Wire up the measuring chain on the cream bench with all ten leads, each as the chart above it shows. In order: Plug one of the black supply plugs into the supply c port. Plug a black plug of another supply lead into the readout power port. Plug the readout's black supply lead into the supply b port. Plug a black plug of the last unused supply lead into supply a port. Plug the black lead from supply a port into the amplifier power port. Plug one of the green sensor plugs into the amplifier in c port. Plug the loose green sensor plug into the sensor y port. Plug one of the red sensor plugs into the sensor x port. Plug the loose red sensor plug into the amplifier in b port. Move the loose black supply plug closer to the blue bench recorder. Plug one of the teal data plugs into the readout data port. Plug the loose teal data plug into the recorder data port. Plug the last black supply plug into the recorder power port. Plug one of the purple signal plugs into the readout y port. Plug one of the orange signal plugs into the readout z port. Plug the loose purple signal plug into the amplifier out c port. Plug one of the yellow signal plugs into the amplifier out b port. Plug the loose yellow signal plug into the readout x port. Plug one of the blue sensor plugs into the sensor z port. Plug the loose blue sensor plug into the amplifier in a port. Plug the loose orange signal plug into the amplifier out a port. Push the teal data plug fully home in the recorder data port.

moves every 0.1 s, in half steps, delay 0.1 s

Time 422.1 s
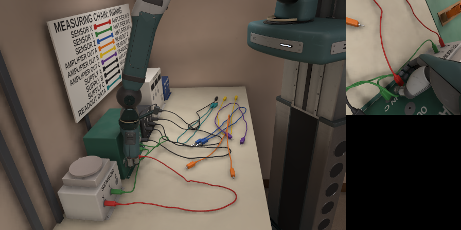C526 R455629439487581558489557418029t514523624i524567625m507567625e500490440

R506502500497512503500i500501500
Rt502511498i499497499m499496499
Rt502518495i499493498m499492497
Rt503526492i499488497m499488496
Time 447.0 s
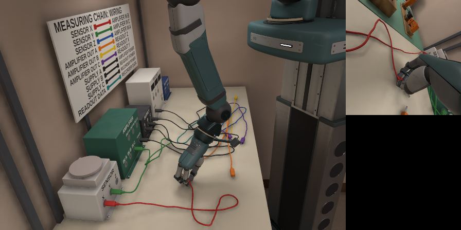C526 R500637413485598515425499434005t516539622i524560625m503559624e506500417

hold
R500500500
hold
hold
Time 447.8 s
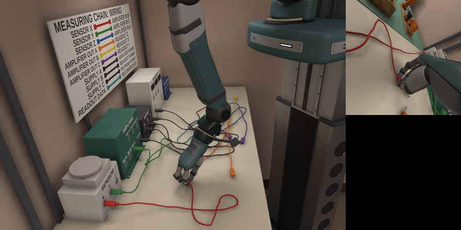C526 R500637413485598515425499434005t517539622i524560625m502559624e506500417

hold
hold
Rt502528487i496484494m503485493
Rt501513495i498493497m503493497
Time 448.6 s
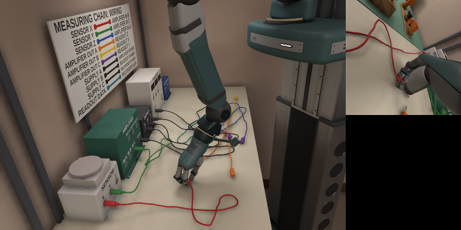C526 R500637413486598515425499433021t516530624i524566625m506566625e506500417

Rt500496500i500502500m500502500
Rt500501500
R497500503500502500500t500501500m500499500
R491504512500504500500
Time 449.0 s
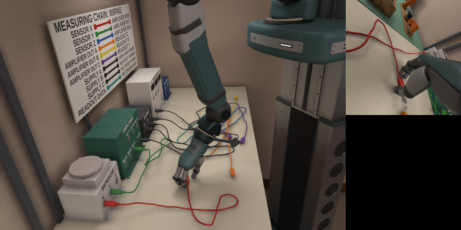C526 R500637413486598515425499434031t515524624i524570625m506570625e506500417

R490504515501504498500t500511500i500489500m500490500
R496504511t500512500i500488500m500488500
Rt500509500i500491500m500492500
Rt501508497i499496498m500497498
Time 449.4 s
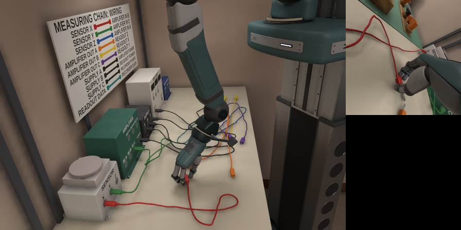C526 R498637414486598515424499435013t515533625i524562626m506560625e505499419

Rt502520491i498490495m499493495
Rt504531484i497484493m499487492
R499502504500500500500t504529485i497484493m499486492
Rt504530485i497483494m499485493
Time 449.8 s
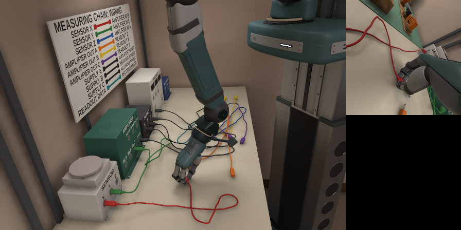C526 R499637415486598516424500435007t516538622i524560624m506559624e505500419

R499502502
Rt504530484i497482493
Rt504531484i497482493m501484492
R500500500
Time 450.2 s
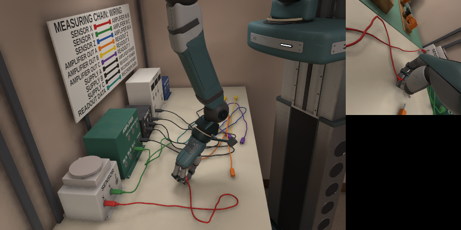C526 R499637415486598516424499436006t516538622i523560625m504559624e505500419

hold
hold
hold
Rt503530486m500484493
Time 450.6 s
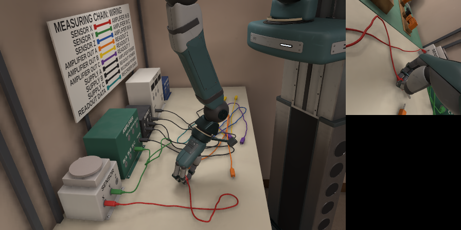C526 R499637415486598516424500436006t516538623i522560625m505559624e505500419

Rt502518493i500490496m500492496
Rt500499500i501502500m500504500
Rt499488501i501509500m500510501
Rt499486501i501509500m500511501
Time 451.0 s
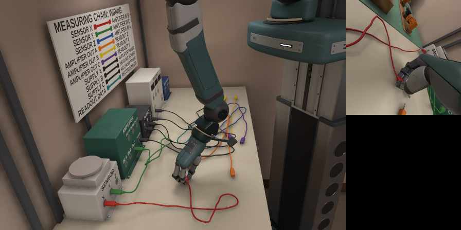C526 R499637415486598516424500436013t516534623i523563625m506563625e505500419

Rt499487501i501509500m500507501
Rt500495500m500502500
Ri500504501
R497500503t500501500
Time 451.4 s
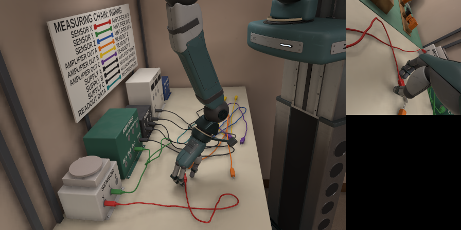C526 R499637415486598516424500436032t515524624i524571625m506570625e505500419

R492502510500504500500
R488504515500506500500
R493504512i500500501
Ri500499500
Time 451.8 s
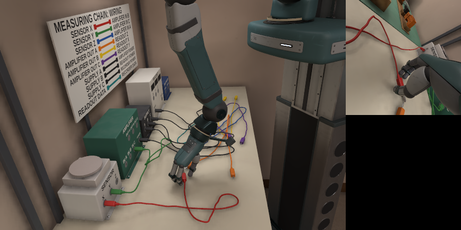C526 R497637416486598516422499437031t515524624i524572626m506569625e504499420

hold
Rt500507500i500490499m500492500
Rt500511500i500487500m500488500
Rt500511500i500487500m500489500
Rt500503500i500494500
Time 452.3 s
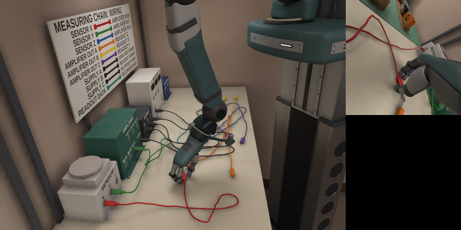C526 R497637417486598516422499438015t515532624i524563626m507560626e504499421

Ri499497499m500499500
Rt501515494i498491496m499493496
Rt503528488i497485494m499487493
Rt505535483i497482493m499484491
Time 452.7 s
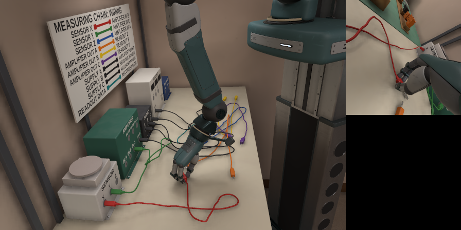C526 R497637417486598516422499438008t515535624i523559625m506557625e504500421

Ri497483493m499484491
Ri497483493m497483491
Rt503532484m496484491
Rt502530485i497486494m495485492
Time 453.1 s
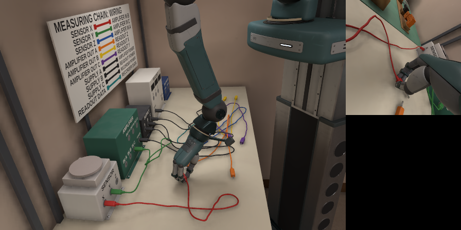C526 R497637417486598516422499438007t517535624i524557625m510557625e504500421

Rt502527488i497488495m495487493
R500500500500500500500t502526489i497486495m497486494
hold
Rt503526489
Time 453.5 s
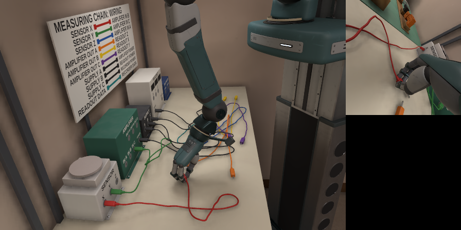C526 R497637417486598516422499438007t516536623i524557625m507557625e504499421

Rt503527489i496485495m498485493
R500500500
hold
hold
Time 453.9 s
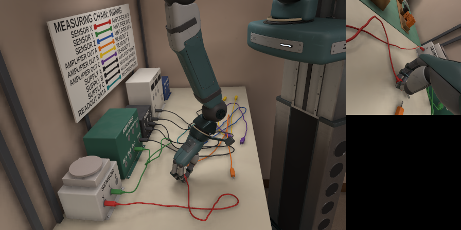C526 R497637417486598516422499438006t515535624i523557626m504556625e504499421

Rt504529488i498485494m501485493
hold
Rt503522492i498490496m500491495
Rt501503498i500505499m499505498
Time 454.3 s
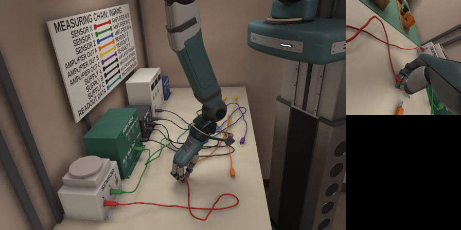C526 R497637417486598516422499438007t515535624i524556626m507556626e504499421

Rt500487500i500515500m500517500
Rt500483501i500514500m501518500
Rt499483501i500514500
Rt500493500i500507500
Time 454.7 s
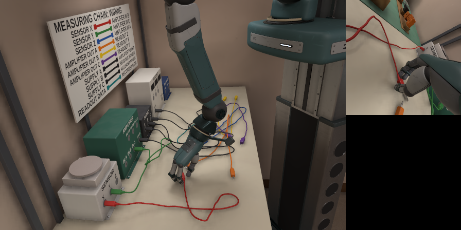C526 R497637417486598516422499438034t515522625i524570626m507573626e504499421

Rm500501500
hold
hold
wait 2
R500486500501500498500
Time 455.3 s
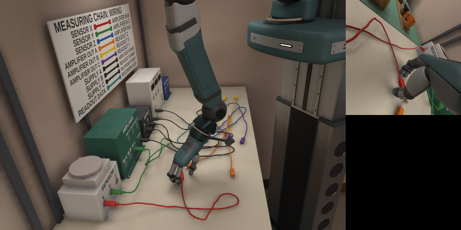C526 R497637417486598516422499438042t515518624i524575626m507575625e504499421

R501474503
R501468503
R500468500
R500478500
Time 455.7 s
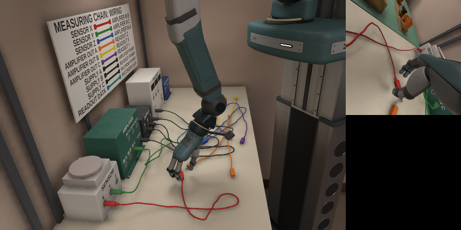C526 R497630417487598516422500438042t515518624i524575626m507575625e505492421

hold
hold
hold
R493508508500502500500t500504500i500497500m500498500
R485516516500506500500t501516497i499492499m499492498
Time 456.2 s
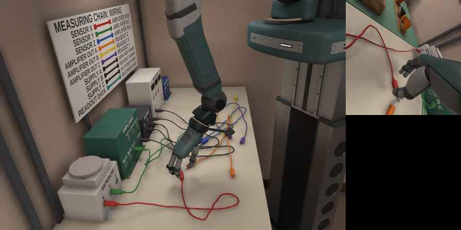C526 R497630417487598516422500438042t515518624i524575626m507575625e504492422

R485524516500506500500t500506499i499497499m500497499
R490530513500504500500t501517496i499491498m500491498
R493528508t499495501i500501500m500501501
R497524503t499493502i501502501
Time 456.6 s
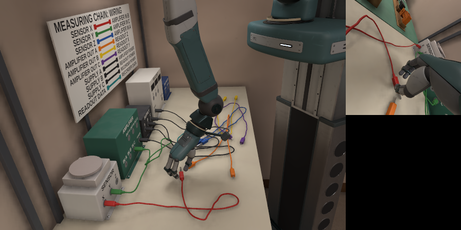C526 R494635420488598517419500441019t516533622i523567624m506567624e503498425

Rt499489502
R502504501t500495501
R501504503500500500500t500511500i500491500m500488500
Ri500490500m500488500
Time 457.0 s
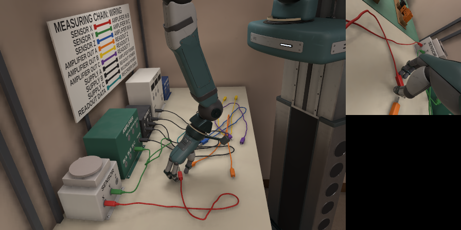C526 R494637420487598517419500441032t515523624i523569625m506570625e503499425

Rt500512500i500489500m500489500
Rt501506498i500496499m500497498
Rt502518493i499492497m500493496
Rt504530485i497485494m499487493
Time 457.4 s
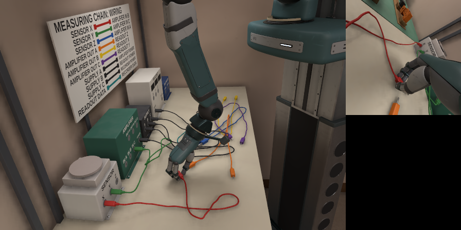C526 R494637420487598517419499441011t515534624i524562625m506559625e503499425

Rt504531484i497484493m499485492
Rt504531485i497482493m499483492
hold
Rm497483491
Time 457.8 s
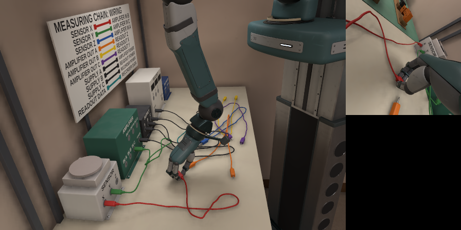C526 R494637420487598517419499441007t516537623i523560624m509559624e503499425

Rt504531484
R500496500
R499480502
R494460504505496498500t504527487i499485494m501486493
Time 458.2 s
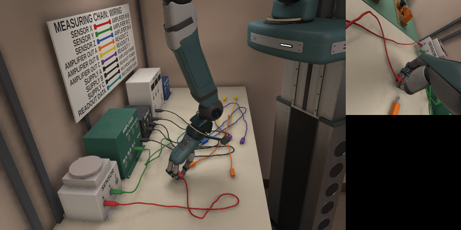C526 R494636420487598517419500441008t515537623i523560625m505559624e503497425

R488446508512490496500t503521491i499488496m501489495
R478442513520484493500t502522491
R465446519527474487500t502522491i498489496
R456452524532466483500
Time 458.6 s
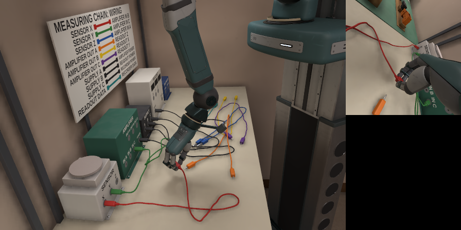C526 R490625423489596526426510434008t515536623i524560625m507559625e505481428

R451458526533460481500t503526489i498487495m499487494
R451466528531458480500t503529486i498485494m499485492
R450478530530456477500t504532483i497484493m499483491
R450488530526456476500t504532484
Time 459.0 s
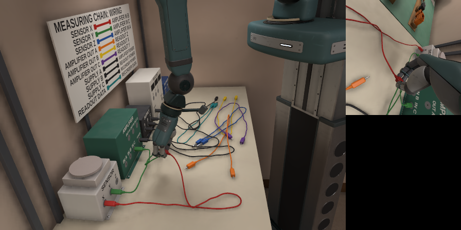C526 R480617429491588546451537421008t515536623i524560625m508559625e507471433

R452498529521456478500
R458510526516462481500
R466522521511470483500
R475534514507480488500t504532484i498486494
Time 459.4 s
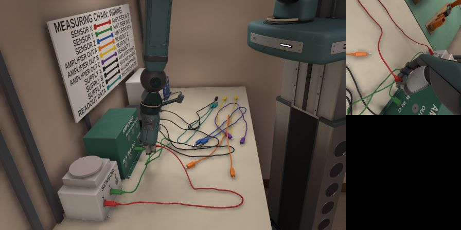C526 R470617435489582556484555418008t515536623i523559624m510559624e504475436

R482544508
R488546504501498498500
R490540503t504530486i497488496m495484492
R495528502t504529487i497487496m495485494
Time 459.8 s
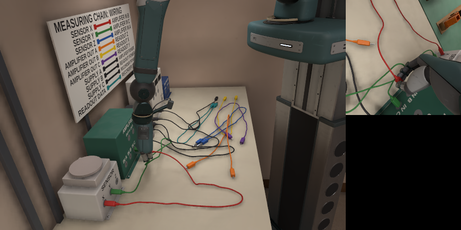C526 R466626437489581558492557418008t515536623i524559624m510559624e501485437

R498514499t503523491i498489497m495488496
Rm497487495
Rt503522492
Rt502521492i498489496m499488494
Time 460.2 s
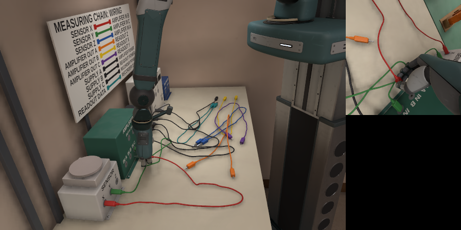C526 R466629437488581558492557418008t515536624i524559625m507559626e501487437

R500500500499500502500t502520493i498490497m498489495
R494498500498502506500t502519494i498491497m498490496
R487496501496506509500t502518494i499491497m499490496
R484498502496506509500t502517494i499492497m500491496
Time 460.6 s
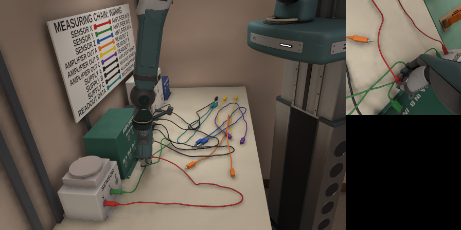C526 R465629437487581557489556418009t515535624i523559625m506559626e501486437

R487500501t502516494
R489500502t502515495i499493498m499492497
R492500503
R493500502
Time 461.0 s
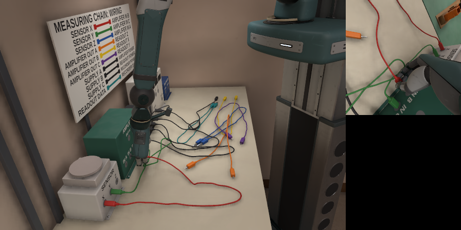C526 R462629437486581557486555418009t514535624i524559625m506559626e501487438

R493500502500500500500t502514495
Rt502513496i499494498
Rm500492496
hold
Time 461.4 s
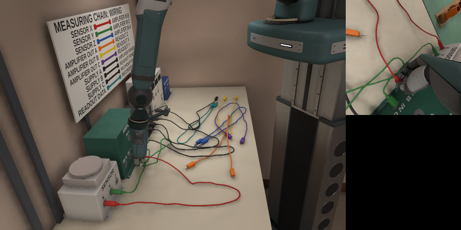C526 R461629438486581557486555418009t514535624i524559626m506559626e500487438

hold
R497498503t502516494i499493497m499492496
R492498503t503524491i498489496m499488494
R488500504500498500500t504528488i498487495m499486493
